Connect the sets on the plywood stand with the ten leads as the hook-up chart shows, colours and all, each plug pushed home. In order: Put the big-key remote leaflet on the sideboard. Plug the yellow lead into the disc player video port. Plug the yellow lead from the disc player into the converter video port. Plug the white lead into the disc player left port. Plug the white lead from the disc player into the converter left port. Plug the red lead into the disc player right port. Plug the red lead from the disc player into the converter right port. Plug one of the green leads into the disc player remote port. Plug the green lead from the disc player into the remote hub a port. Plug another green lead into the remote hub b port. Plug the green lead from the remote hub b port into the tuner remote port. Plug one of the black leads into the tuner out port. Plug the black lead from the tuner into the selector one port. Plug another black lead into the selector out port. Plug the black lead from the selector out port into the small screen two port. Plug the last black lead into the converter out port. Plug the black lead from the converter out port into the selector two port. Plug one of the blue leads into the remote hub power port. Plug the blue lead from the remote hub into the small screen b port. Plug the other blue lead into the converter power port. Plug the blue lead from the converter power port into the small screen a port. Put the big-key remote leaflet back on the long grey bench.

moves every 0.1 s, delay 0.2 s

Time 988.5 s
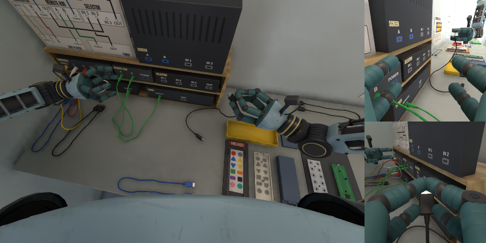C560 R542588321420500560560501580000t519496629i519506630m481516631r481487630e617522263 L439593338598491516516502401059t519538631i519462631m481462631r481538631e380557265 E500560

hold
hold
hold
hold
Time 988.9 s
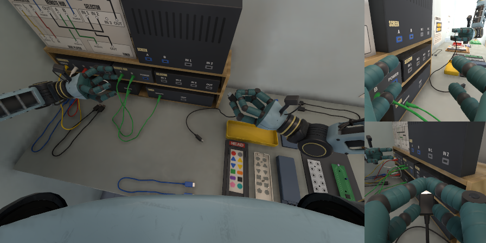C560 R542588321420500560560501580000t519496629i519506630m481516631r481487630e617522263 L439593338598491516516502401059t519538631i519462631m481462631r481538631e380557265 E500560

hold
hold
hold
hold
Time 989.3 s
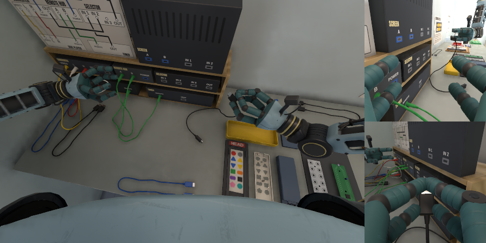C560 R542588321420500560560501580000t519496629i519506630m481516631r481487630e617522263 L439593338598491516516502401059t519538631i519462631m481462631r481538631e380557265 E500560

hold
hold
hold
hold
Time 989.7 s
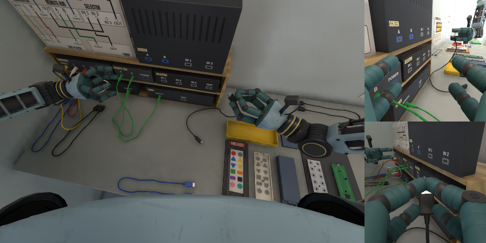C560 R542588321420500560560501580000t519496629i519506630m481516631r481487630e617522263 L439593338598491516516502401059t519538631i519462631m481462631r481538631e380557265 E500560

hold
hold
hold
hold
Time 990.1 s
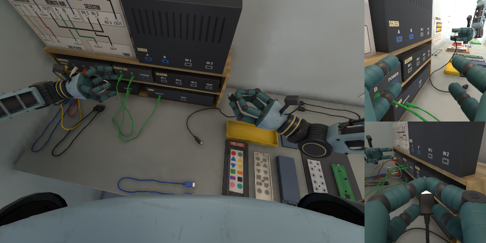C560 R542588321420500560560501580000t519496629i519506630m481516631r481487630e617522263 L439593338598491516516502401059t519538631i519462631m481462631r481538631e380557265 E500560

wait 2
R501499500501500500500
R506500503502503499500
R517501509503510497500e508507487
R531503516505519495500e515514474
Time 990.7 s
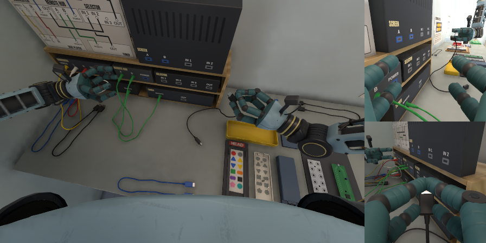C560 R542588321420500560560501580000t519496629i519506630m481516631r481487630e617522263 L439593338598491516516502401059t519538631i519462631m481462631r481538631e380557265 E500560

R543507520505527493500e522526461
R546514519503532492500e525540453
R535523515498532493500e524557452
R512532508493526495500e518572458
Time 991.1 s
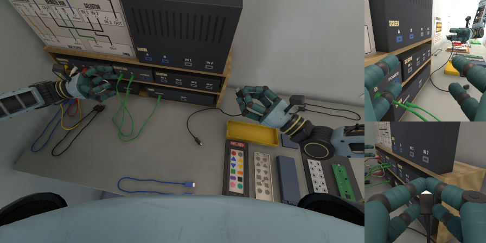C560 R552589327434501575575493565000t519496629i519506630m481516631r481487630e623528252 L439593337598491516516502401059t519538631i519462631m481462631r481538631e380557265 E500560

R478535502489515498500
R444531496488502502500e500586488
R418520490489490504500e490581504
R404507484492481505500e484569517
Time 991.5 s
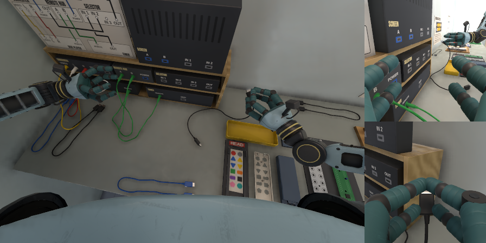C560 R559598331457508590589491544000t519496629i519506630m481515631r481487630e627546243 L439593338598491516516502401059t519538631i519462631m481462631r481538631e380557265 E500560

R405496479496477504500e482554524
R423490479498479503500e484538523
R449491483500485502500e489522517
R473494489500491501500e494510510
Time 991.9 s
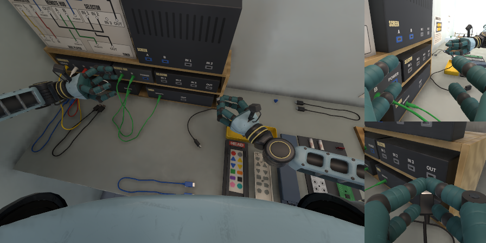C560 R529603326443514581582500558000t519496629i519506630m481515630r481487630e623573247 L439594338598491516516502401059t519538631i519462631m481462631r481538631e380558265 E500560

hold
hold
hold
hold
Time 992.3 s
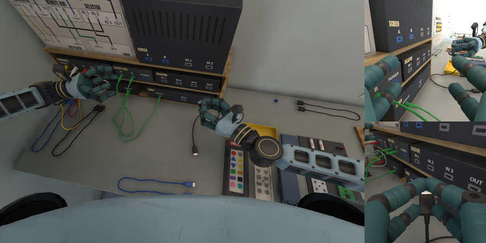C560 R519601323435514575576501565000t519496629i519506630m481515630r481487630e621575249 L439593338598491516516502401059t519538631i519462631m481462631r481538631e380557265 E500560

R497502500500502500500
R493505501499505500500
R488510503498510499500
R483514504497513499500
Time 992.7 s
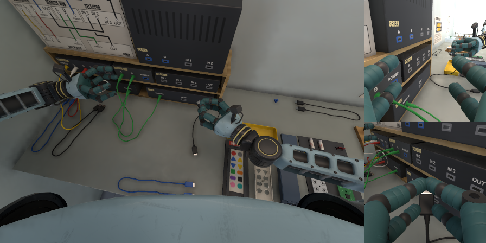C560 R518602323435514575576501565000t519496629i519506630m481515630r481487630e621576249 L439593338598491516516502401059t519538631i519462631m481462631r481538631e380557265 E500560

R480517504496516498500m500466479
R478519503495517498500
R479519502495517498500
R480519502495517498500
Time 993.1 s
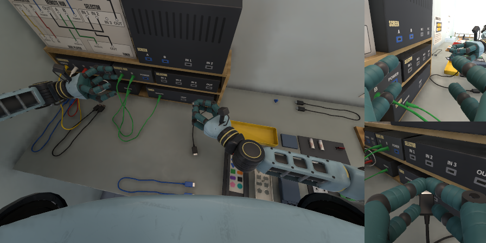C560 R513606325447517583584502554000t519496629i519506630m481515630r481487630e614586253 L439593338598491516516502401059t519538631i519462631m481462631r481538631e380557265 E500560

R482519502496517498500
R482519502496517498500
R483519502495517498500
R483519503495517498500
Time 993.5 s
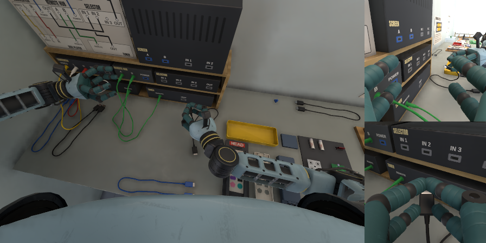C560 R508613326464522591593502537000t519496629i519506630m481515630r481487630e601599255 L440593338598491516516502401059t519538631i519462631m481462631r481538631e380557265 E500560

R484518504496517499500
R484517504496517499500
R484516505497517500500
R485516505497517500500
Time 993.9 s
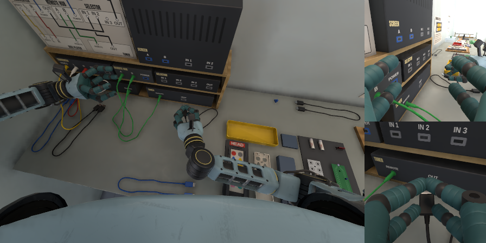C560 R503619328482527595598502518000t519496629i519506630m481515630r481487630e586608255 L440593338598491516516502401059t519538631i519462631m481462631r481538631e380557265 E500560

R486517506497517500500
R488518507497517500500
R492520508497517500500e460504503
R495522508498515500500e466501504
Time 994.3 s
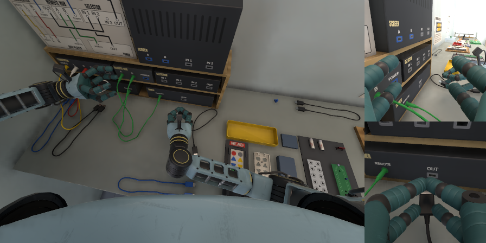C560 R499625330500530595600501499000t519496629i519506630m481515630r481487630e571613255 L440593338598491516516502401059t519538631i519462631m481462631r481538631e380557265 E500560

R498523506498511501500
R500521505499507501500
R502515503
hold
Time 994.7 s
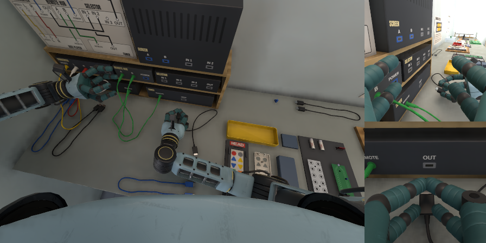C560 R498632332515532594599501483000t519496629i519506630m481515630r481487630e560614256 L440593338598491516516502401059t519538631i519462631m481462631r481538631e380557265 E500560

hold
hold
hold
hold
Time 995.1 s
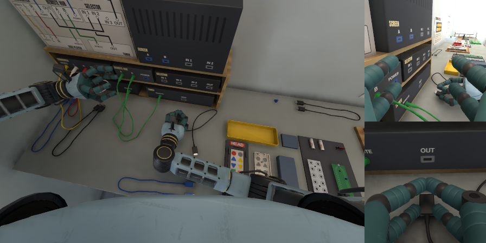C560 R498635333517532593598502482000t519496629i519506630m481515630r481487630e558614256 L440593338598491516516502401059t519538631i519462631m481462631r481538631e380557265 E500560

hold
hold
R500500499
R500502499
R500503499
R500504499
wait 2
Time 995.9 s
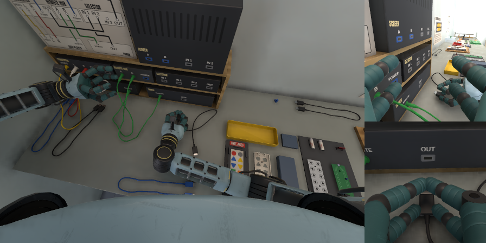C560 R498636333517532593598502482000t519496629i519506630m481515630r481487630e558614255 L440593338598491516516502401059t519538631i519462631m481462631r481538631e380557265 E500560

hold
hold
Rt500517490i500472481m500470483r500530482
R501500499t500515492i500475485m500473486r500527485
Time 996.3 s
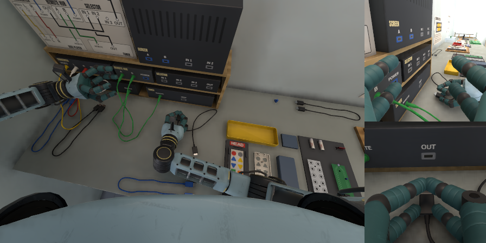C560 R497636333517532593598502482000t519496629i519506630m481515630r481487630e557614255 L440593338598491516516502401059t519538631i519462631m481462631r481538631e380557265 E500560

R501501499t500513493i500478487m500475488r500524487
Rt500502498i500491494m500485494r500514494
R501502499t500491501i500506500m500498499r500500499
Rt500487501i500512501m500502500r500495500
Rt500489502m500503501
Rr500496500
